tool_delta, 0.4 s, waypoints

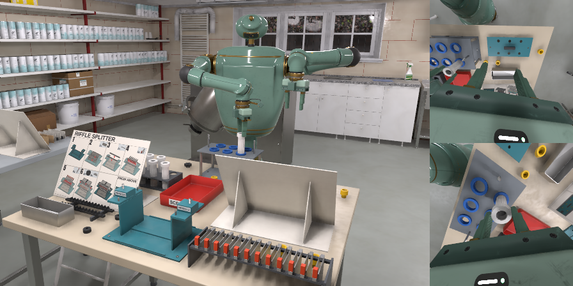R 129 417 1653, 0 100 0, 33 0 -94, 41. L 360 287 1631, 0 100 0, 79 0 -62, 58. Base. Camera 663, 0 27 96, 100 -1 0

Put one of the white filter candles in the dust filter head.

R500501509500500500495 L500500500
